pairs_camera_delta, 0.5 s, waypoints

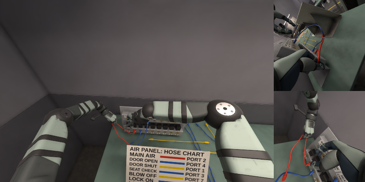R -43 216 594, -14 84 52, -36 -53 77, 27, tips 13 19 104, 20 59 105, 6 59 105, -8 34 55. L -190 264 735, 4 76 64, -93 -21 30, 0, tips 11 -38 105, 13 -46 106, 5 -38 55, -8 -36 48. Base. Camera 1597, 0 -82 -58

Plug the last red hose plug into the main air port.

R: position x=-24 y=+56 z=+30 rotation rx=-17.5 ry=+18.6 rz=+22.0 grip=-1 thumb thumb_x=+0 thumb_y=+0 thumb_z=+0 index index_x=+0 index_y=+0 index_z=+0 middle middle_x=+0 middle_y=-1 middle_z=-1 ring ring_x=+0 ring_y=+0 ring_z=-1 | L: position x=-1 y=-1 z=+0 rotation rx=+0.0 ry=+0.0 rz=-0.1 thumb thumb_x=+1 thumb_y=-10 thumb_z=-3 index index_x=+2 index_y=+11 index_z=-3 middle middle_x=+0 middle_y=+0 middle_z=+0 ring ring_x=+0 ring_y=+0 ring_z=+0 | base forward=+0 left=+0 turn_left=+0.0
